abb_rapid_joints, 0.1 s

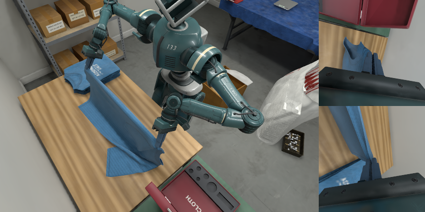R joints 112 87 -111 137 -119 67 -33, 419 -324 1074, 60 0 -80, 80 -2 60, 4. L joints 68 77 -67 137 -130 87 -29, 427 321 1072, 59 21 -78, 80 -4 60, 3. Torso joints 462. Base. Camera 683 623 1871, -39 -46 -80, -76 65 0
T_ROB_R: MoveAbsJ [111.9,87.4,-111.5,136.7,-118.6,66.6,-33.5], vmax, fine, tool0;
T_ROB_R: g_MoveTo 3.7;
T_ROB_L: MoveAbsJ [68.0,76.6,-67.1,137.5,-130.2,86.8,-29.3], vmax, fine, tool0;
T_ROB_L: g_MoveTo 3.4;
Set_torso [462.2];
Set_base [0.0,0.0,0.0];

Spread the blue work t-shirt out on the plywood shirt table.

T_ROB_R: MoveAbsJ [111.9,87.3,-111.4,136.7,-118.4,66.8,-33.6], vmax, fine, tool0;
T_ROB_R: g_MoveTo 1.2;
T_ROB_L: MoveAbsJ [61.4,75.9,-60.0,137.5,-130.9,88.2,-30.3], vmax, fine, tool0;
T_ROB_L: g_MoveTo 0.2;
Set_torso [461.1];
